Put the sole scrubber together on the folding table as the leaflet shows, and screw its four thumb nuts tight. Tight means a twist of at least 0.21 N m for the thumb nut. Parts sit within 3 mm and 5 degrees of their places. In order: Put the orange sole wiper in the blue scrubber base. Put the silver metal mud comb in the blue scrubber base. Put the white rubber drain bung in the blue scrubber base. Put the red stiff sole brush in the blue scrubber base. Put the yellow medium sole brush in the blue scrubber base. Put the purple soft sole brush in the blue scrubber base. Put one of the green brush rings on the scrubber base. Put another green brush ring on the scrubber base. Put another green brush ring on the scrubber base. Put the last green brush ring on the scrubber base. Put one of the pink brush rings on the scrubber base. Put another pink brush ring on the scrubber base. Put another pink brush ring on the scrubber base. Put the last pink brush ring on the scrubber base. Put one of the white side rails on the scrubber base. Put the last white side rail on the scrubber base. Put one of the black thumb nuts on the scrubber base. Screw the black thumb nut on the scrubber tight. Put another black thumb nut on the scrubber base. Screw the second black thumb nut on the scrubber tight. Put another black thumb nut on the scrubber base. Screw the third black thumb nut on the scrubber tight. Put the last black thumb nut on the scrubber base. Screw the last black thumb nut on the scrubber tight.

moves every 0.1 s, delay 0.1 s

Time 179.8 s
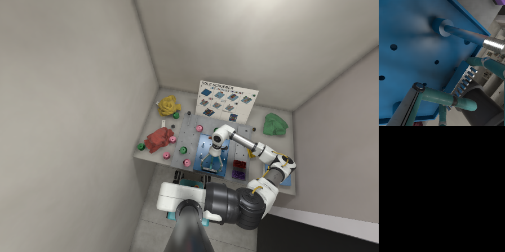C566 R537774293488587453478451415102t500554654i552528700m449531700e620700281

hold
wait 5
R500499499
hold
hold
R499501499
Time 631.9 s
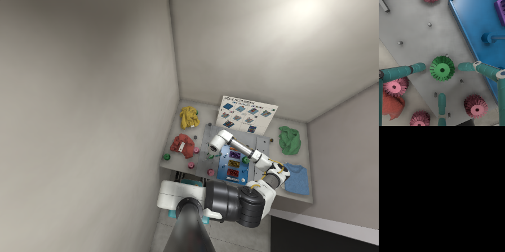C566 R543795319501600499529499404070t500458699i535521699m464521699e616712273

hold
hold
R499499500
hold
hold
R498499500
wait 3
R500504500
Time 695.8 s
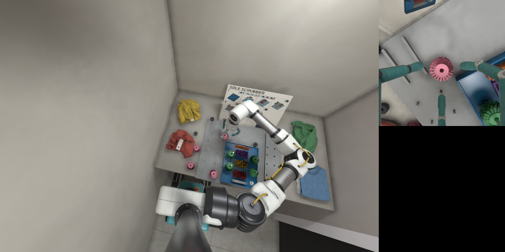C566 R566751347500600499529499404077t500455699i539523699m461522699e627678284

Re497482494
Re497481495
Re497482495
Re497482495
Re497482496
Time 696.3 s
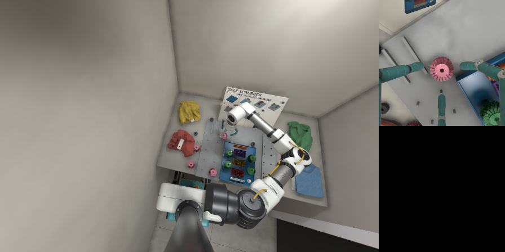C566 R566762351500600499529499404077t500455699i539523699m461522699e626682286

Re497482496
Re497482497
Re496483497
R499498499e496483497
Re496483497
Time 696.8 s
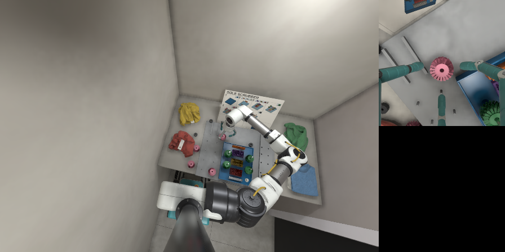C566 R567774353500600499529499404077t500455699i539523699m461522699e624686287

Re496483497
Re496483498
Re496484498
R499498500e496485498
Re496487498
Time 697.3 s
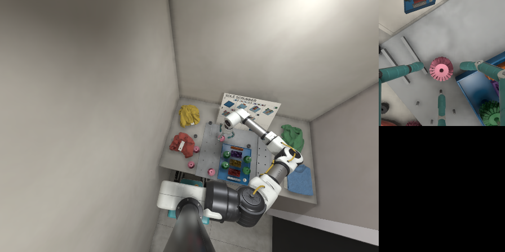C566 R567785353500600499529499404077t500455699i539523699m461522699e622690288

Re497489498
Re498491499
Re499493499
Re499494499
hold
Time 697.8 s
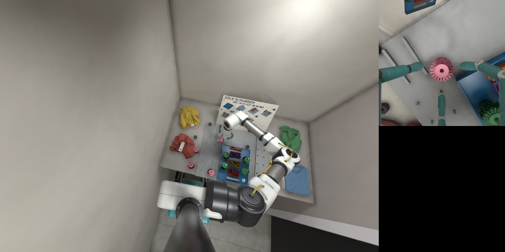C566 R567791354500600499529499404077t500455699i539523699m461522699e621692288

hold
hold
hold
R498502499t500503500i498498500m503499500
R498506498t500505500i496497500m504498500
R498512498t500505500m504498500
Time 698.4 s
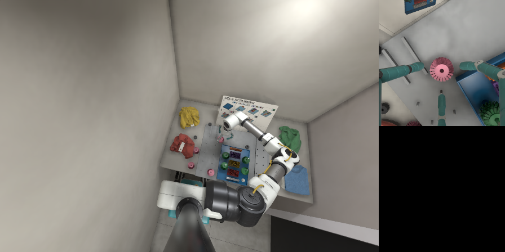C566 R567792354500600499529499404072t500458699i537521699m463521699e620693288

R499516498i496498500m504498500
R499519500t500511498i486492497m515491497
R499519501t500503500i496498500m504498500
R499517501t500499501i502501501m497501501
R499515499
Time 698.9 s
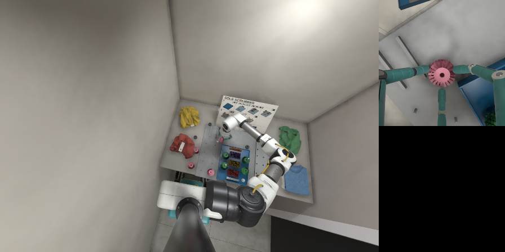C566 R567800354500600499529499404056t500464699i530517699m471517699e618696288

R499511499t500497500
R499508499i501501500m499501500
hold
hold
hold
